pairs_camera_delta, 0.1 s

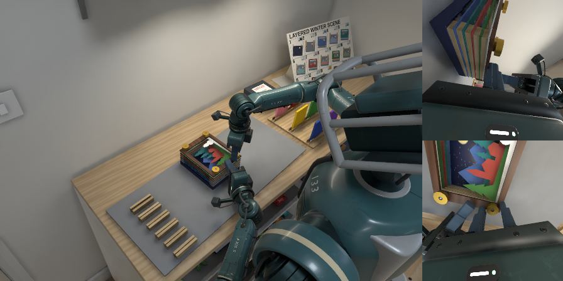R 86 46 1108, -3 73 69, 30 -65 70, 32. L 57 78 1080, -28 -63 73, 2 -76 -65, 0. Base. Camera 1694, 3 -72 -69

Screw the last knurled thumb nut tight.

R: position x=-1 y=+0 z=+0 rotation rx=+0.0 ry=+0.0 rz=-0.1 grip=-10 | L: position x=-1 y=+5 z=+4 rotation rx=-1.1 ry=+0.1 rz=-0.3 grip=+1
